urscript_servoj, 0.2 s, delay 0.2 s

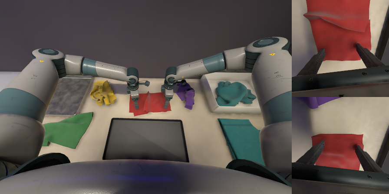R joints 89 26 -121 104 -99 60 -8, 550 -129 26, -1 0 -100, -100 3 1, 100. L joints 81 26 -109 105 75 -70 5, 535 88 28, -1 0 -100, -98 -21 1, 100. Torso joints 771. Base. Camera 128 2 685, 56 2 -83, 3 -100 0
servoj([1.5546, 0.4602, -2.1198, 1.8090, -1.7281, 1.0413, -0.1456]) # right
rq_move(56) # right
servoj([1.4120, 0.4454, -1.9092, 1.8269, 1.3171, -1.2197, 0.0915]) # left
rq_move(56) # left
set_torso([0.771])
set_base([0.000, 0.000, 0.0000])

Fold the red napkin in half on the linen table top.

servoj([1.5276, 0.4532, -2.1250, 1.7856, -1.7490, 1.0260, -0.1470]) # right
servoj([1.3849, 0.4385, -1.9168, 1.8027, 1.2940, -1.2030, 0.0861]) # left
